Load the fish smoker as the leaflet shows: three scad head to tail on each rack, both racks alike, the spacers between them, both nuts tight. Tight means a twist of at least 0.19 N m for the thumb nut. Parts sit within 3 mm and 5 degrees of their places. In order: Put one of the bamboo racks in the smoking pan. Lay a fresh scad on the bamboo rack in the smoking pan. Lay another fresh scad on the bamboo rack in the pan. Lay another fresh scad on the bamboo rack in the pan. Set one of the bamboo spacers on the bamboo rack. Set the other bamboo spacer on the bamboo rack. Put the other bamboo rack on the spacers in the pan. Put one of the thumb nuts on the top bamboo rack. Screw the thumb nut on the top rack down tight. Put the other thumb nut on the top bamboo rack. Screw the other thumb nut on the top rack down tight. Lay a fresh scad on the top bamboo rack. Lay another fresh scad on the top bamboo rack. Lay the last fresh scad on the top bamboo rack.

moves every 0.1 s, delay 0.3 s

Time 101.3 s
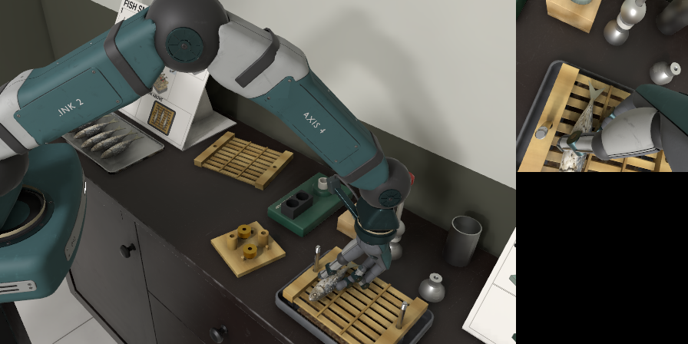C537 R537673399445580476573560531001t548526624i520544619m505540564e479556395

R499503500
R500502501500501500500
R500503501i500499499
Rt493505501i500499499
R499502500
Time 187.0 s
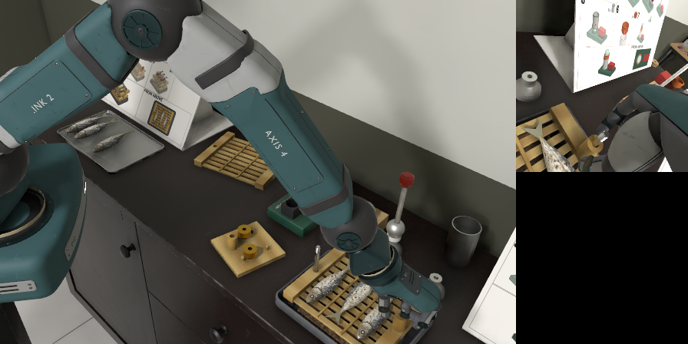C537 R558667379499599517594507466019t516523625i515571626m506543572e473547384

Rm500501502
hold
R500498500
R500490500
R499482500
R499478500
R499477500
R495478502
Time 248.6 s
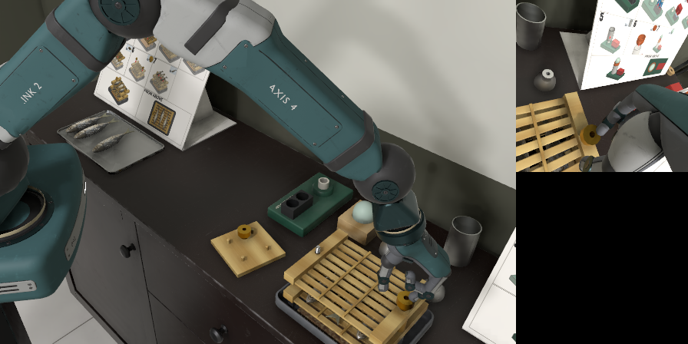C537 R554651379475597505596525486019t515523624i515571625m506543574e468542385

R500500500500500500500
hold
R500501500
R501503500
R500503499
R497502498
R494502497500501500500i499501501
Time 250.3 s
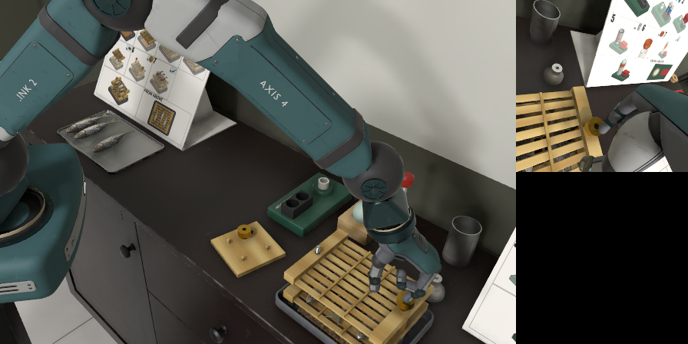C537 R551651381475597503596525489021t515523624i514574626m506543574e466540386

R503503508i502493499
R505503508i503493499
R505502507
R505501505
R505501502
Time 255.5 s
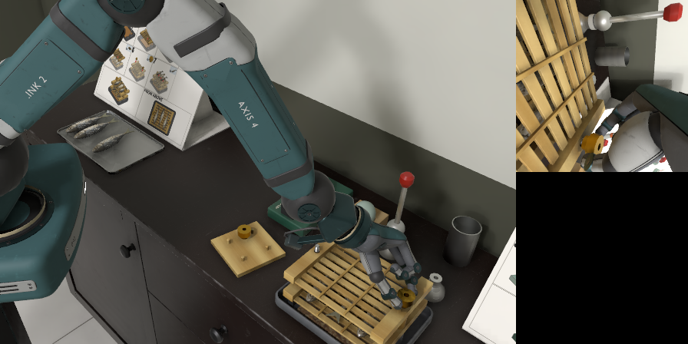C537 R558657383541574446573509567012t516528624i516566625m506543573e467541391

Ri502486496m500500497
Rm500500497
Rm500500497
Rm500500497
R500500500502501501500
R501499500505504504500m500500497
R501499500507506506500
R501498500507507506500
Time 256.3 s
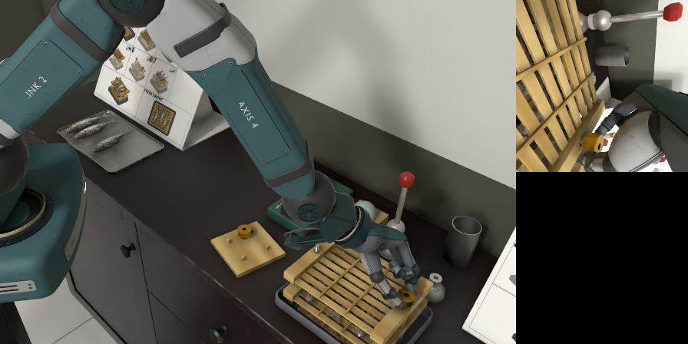C537 R557657382540574446574509567011t516529624i516566625m506544567e467541390

R502498499508508506500m500501498
R502499499508509506500
R501499499508509506500
R501498499508510505500
R501498499509511505500
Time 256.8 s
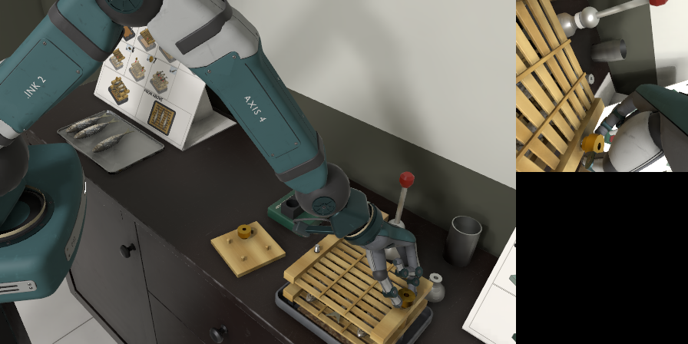C537 R558657382525584453581509558011t515529624i516565625m506544564e467540390

R502499498509512505500t503515496
R502499498509512504500
R501498498509512504500
R501499498509513504500
R501499498509513503500
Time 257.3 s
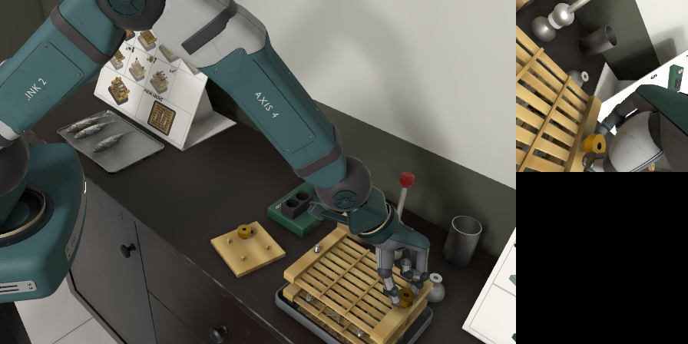C537 R558657382508593464590509542011t515529624i516565625m506545563e468541389

R501499498509514502500
R501499498509514502500
R500499498509514501500
R500499498509515501500
R500499498509515501500
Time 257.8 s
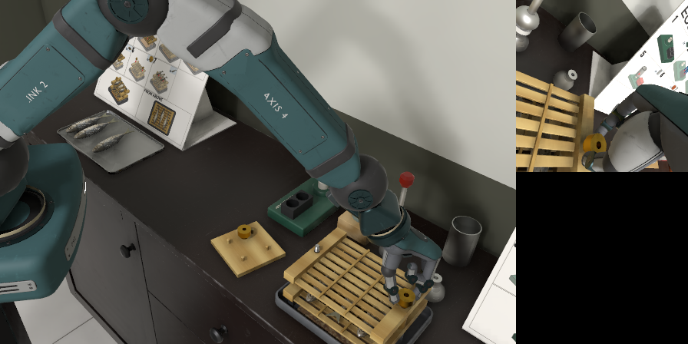C537 R558657382495598481598509519011t515529624i516566625m506545563e469542388

R500500498509515500500
R499500498509515499500
R499499498508515499500
R499500497508515499500t504514496i501486496
R499500497509515498500
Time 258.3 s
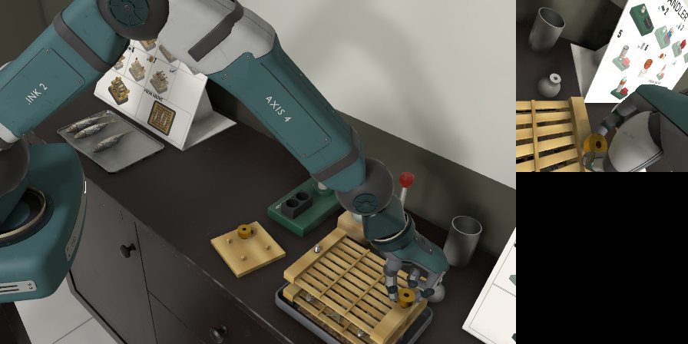C537 R558657382491600500599509492011t515529624i516566625m506545563e469543386

R499500498509515497500
R499500498509515497500
R498500498509514497500
R498500498508514496500
R498500498508514495500
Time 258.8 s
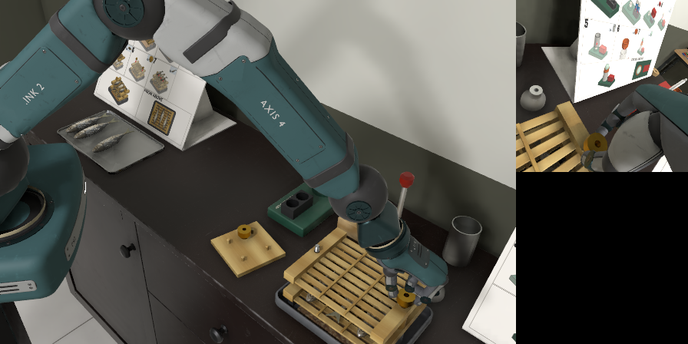C537 R558657382498598518593509465011t516529624i515566625m506545563e468542385

R498500498509514495500
R497500498509513494500
R497500499508512494500
R497501499508511494500
R497501499508511493500t500514496
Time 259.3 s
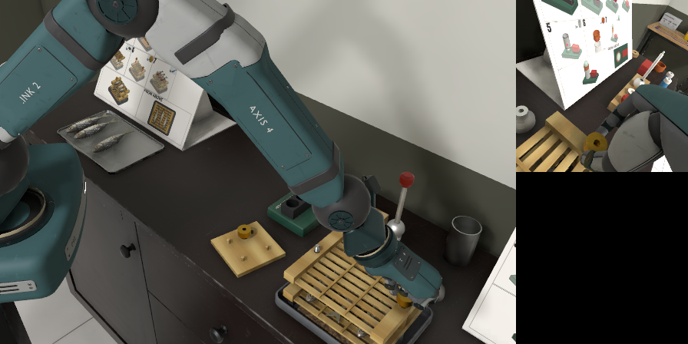C537 R558657381513593533582509443011t517529624i515566625m506545563e467541385

R497500499508511492500
R497501499508510492500
R497501499508509492500
R497501499507508492500
R498501499507507492500
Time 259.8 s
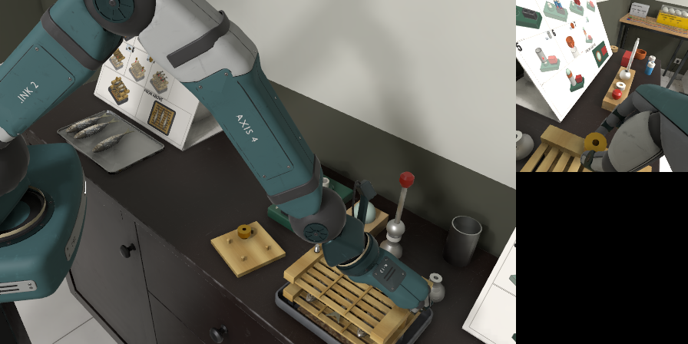C537 R558657381533584542569509428011t516529624i515566625m506545563e467541384

R498501499507507491500
R498501499507506491500
R498502499506506492500
R498501500505504494500
R499500500502502497500
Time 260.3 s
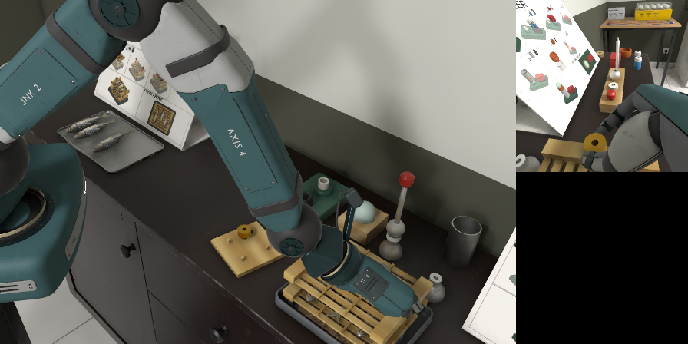C537 R558657381553571547560509420011t516529624i515565625m506544563e469543384

hold
R499500500
hold
Rt501508498i501493498
Rt499500500i500500501
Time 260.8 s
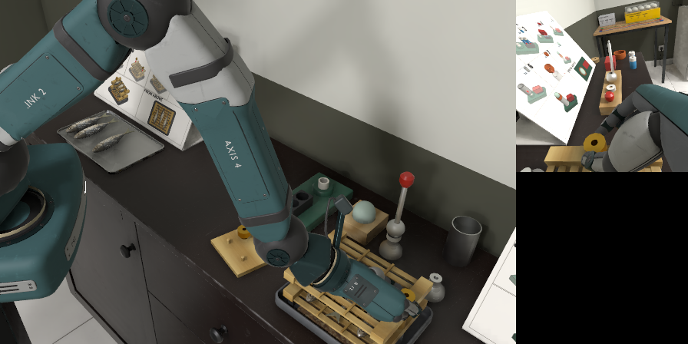C537 R558657381560564548556509418012t515528624i515566625m506544563e470544384

Rt500498500i500502500
Rt500496500i500504500
Rt500493500i500506499m500500502
Rt500493500i500507500m500500506
Rt500496500i500504500m500498507
Ri500501500m500499507
Rm500500506
hold
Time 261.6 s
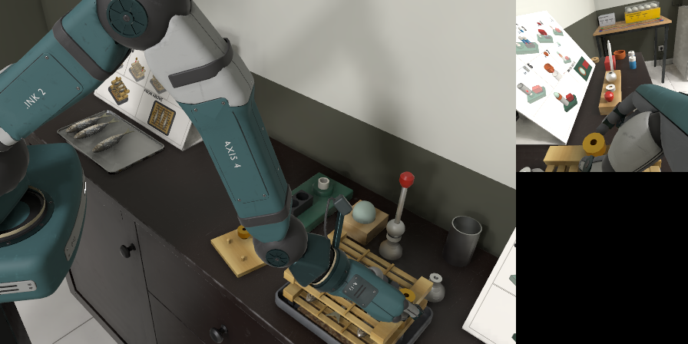C537 R557657381560564548556509418023t515521624i515573625m506544567e470544383

hold
R501499500496497505500
R502498500492493511500
R502497501490491513500
R503497501489489513500
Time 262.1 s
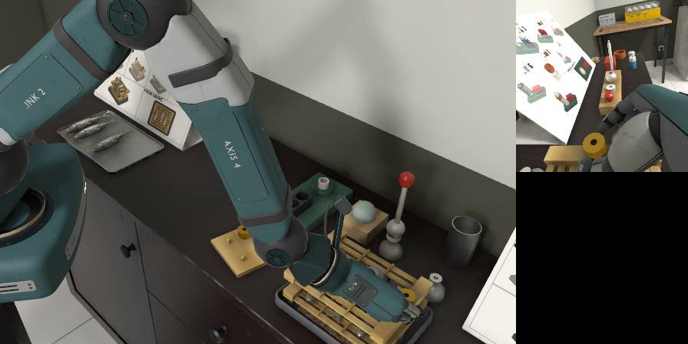C537 R557657381559565548557509418023t515520624i515573625m506544574e469543384

R503498501489487513500
R503498501489486512500
R503498501488484512500
R503498501487483511500
R503498501487481509500
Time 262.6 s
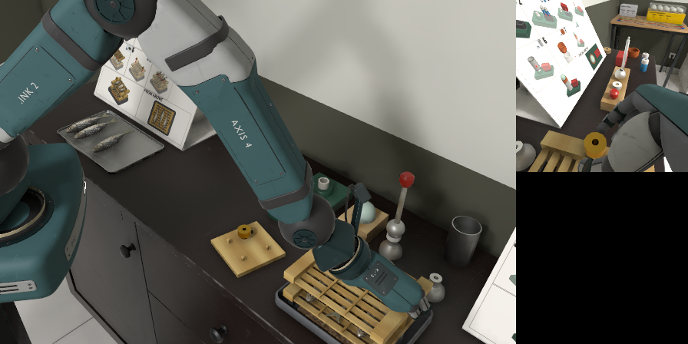C537 R558657381532585542570509429023t515520624i515573625m506544574e466541384

R503499502487480508500
R502499503487480507500
R501499503487479506500
R501499503487478505500
R502500503487478504500
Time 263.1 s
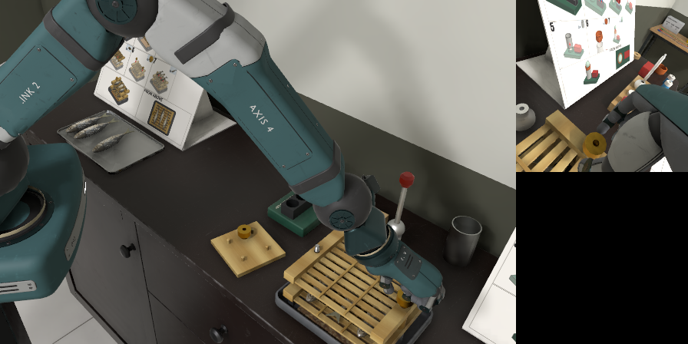C537 R558657381503597525589508456023t515520624i515573625m506544574e467542385

R501500503487478502500
R500500503487477501500
R500500503487477500500
R500500503487478499500
R499501503487479498500
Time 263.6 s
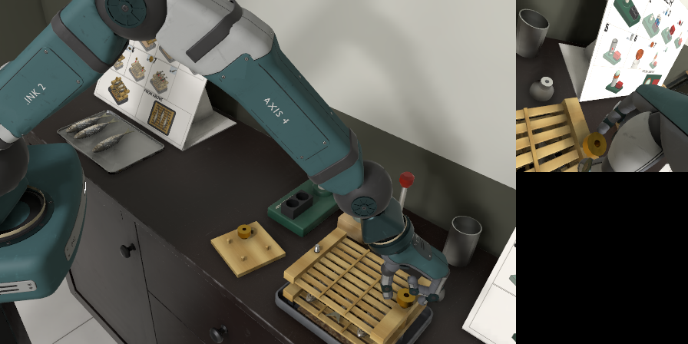C537 R558657382491600498599509494023t515520624i515573625m506544574e469542387

R498501503487479497500
R498500503486480496500
R497500503487481495500
R497501502487482494500
R498501502487483493500
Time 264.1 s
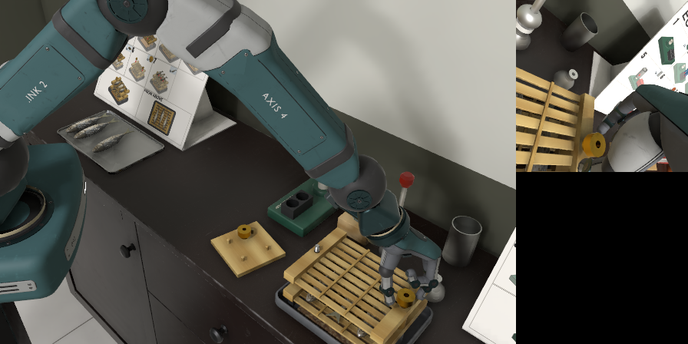C537 R558657382502595470594509533023t515520624i515573625m506544574e468542389

R498502502487485492500
R497502501488487491500
R496502501489488491500
R497502501490490492500
R499501501494494495500
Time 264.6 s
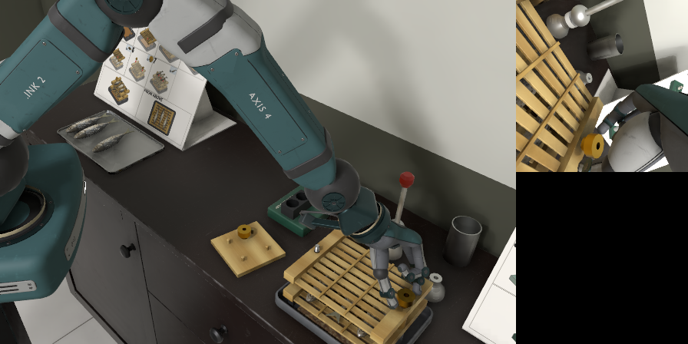C537 R558657382526584452580509559023t515520624i515573625m506544574e467540390

R500500500498498498500
hold
hold
Rt500505500i500491500
hold
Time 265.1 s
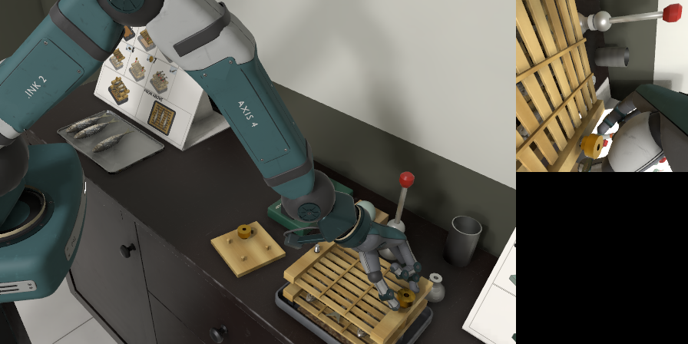C537 R557657383541574446573509567023t515520624i515573625m506544574e467540391

Rt500505500i500496500
Rt500504500
Rt500504500
Rt499500500i500499500
Rt500504499i501493499m500500499
Rt501510497i502488497m500500497
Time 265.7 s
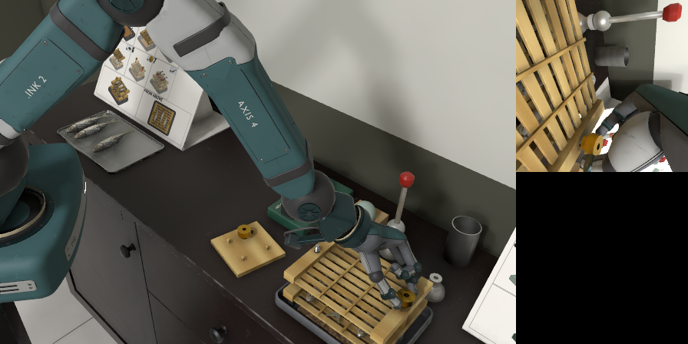C537 R557657382541574446573509567014t515527624i515568625m506544574e467540391

Rt501515496i502484496
Rm500500497
R500500500502502502500i502485496m500500497
R501499499507506506500m500500497
R502498499510510508500m500500497
R502498498511511508500m500500497
R502498498512513508500
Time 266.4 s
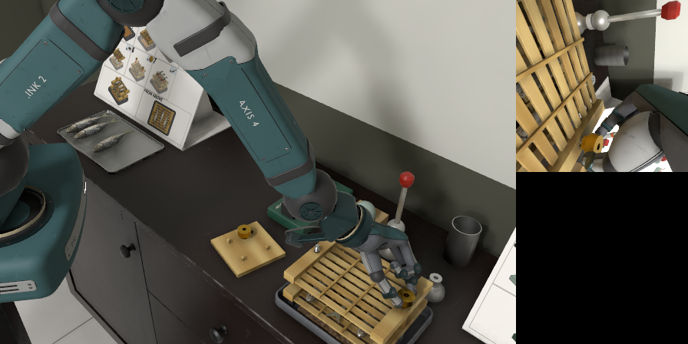C537 R558657383535578448576509564011t515528624i516565625m506544569e467540390

R502499498512515508500t502514496m500500497
R502499498513516507500
R502499497512517506500
R502499497513518506500m500501498
R502499497513519505500
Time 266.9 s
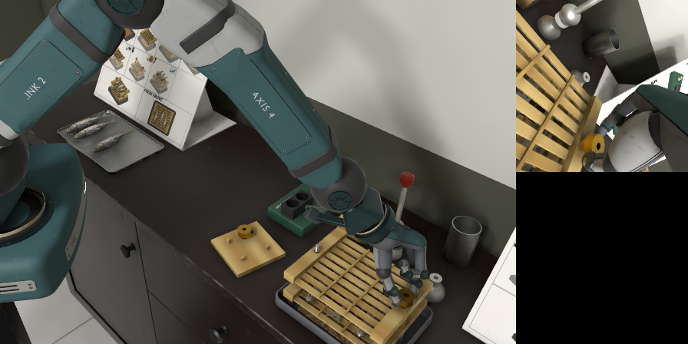C537 R558657382511592462589508545011t515528624i516565625m507544565e467541389

R502499497513520503500
R501499497513520502500
R501499497513521501500
R500500497513521501500
R500500496513521500500
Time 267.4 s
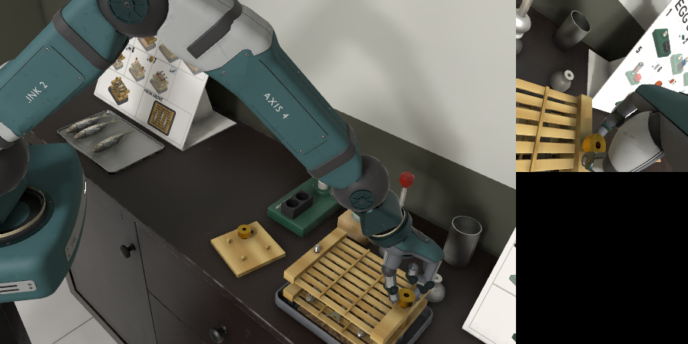C537 R558657382493599486599509512012t515528624i516565625m507545563e469542387

R499500496513522498500
R498500497513522497500
R498500497513521496500
R498500497512521495500
R497500497513520494500
